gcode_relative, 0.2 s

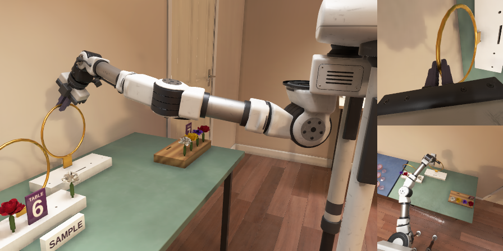R 1066 -27 1092, 67 -7 -74, -74 6 -67, 8. Base. Camera 254 848 1342, 33 -90 -27, -94 -35 2

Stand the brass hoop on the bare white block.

G91 G1 X0.1 Y0.0 Z-1.1 A0.0 B0.0 C0.0 S0.0
